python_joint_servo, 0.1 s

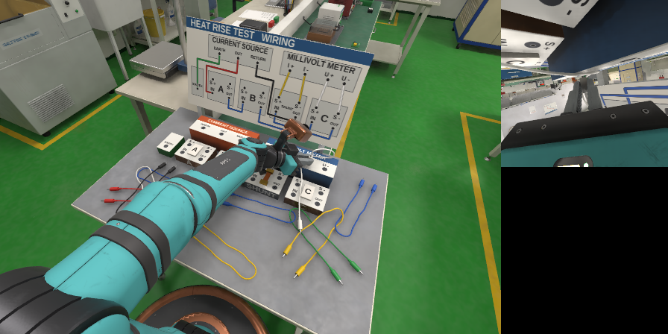R joints 9 -7 128 -87 43 110, 630 -248 901, 49 -77 -41, 84 54 0, 12. Camera 67 -167 1484, 64 13 -76, 21 -98 2
arm.servo_j([0.164, -0.127, 2.235, -1.515, 0.748, 1.920])
arm.gripper.move(0.012)

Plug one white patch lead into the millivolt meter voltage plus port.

arm.servo_j([0.166, -0.125, 2.239, -1.517, 0.745, 1.924])
arm.gripper.move(0.000)
